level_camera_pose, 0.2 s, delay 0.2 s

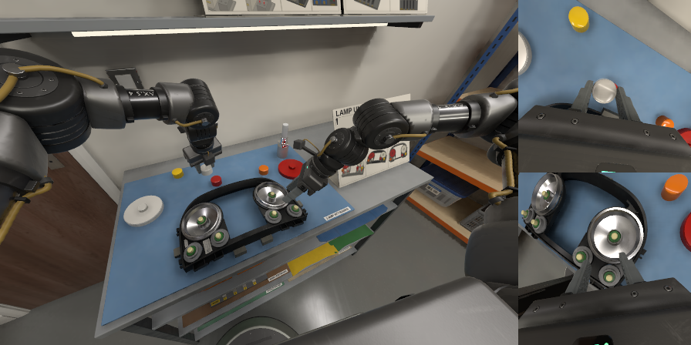R 93 411 350, -54 84 5, 33 16 93, 51. L -197 416 478, -19 94 28, 78 -3 63, 41. Base. Head -14 43. Camera 520, 0 68 73, 100 0 0
R523603338446584505533516593051 L451604370481594528578497563041 B500500500 E500500

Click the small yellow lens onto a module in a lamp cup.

R497601349444582510533512593057 L457601350484594528577494563032 E500499
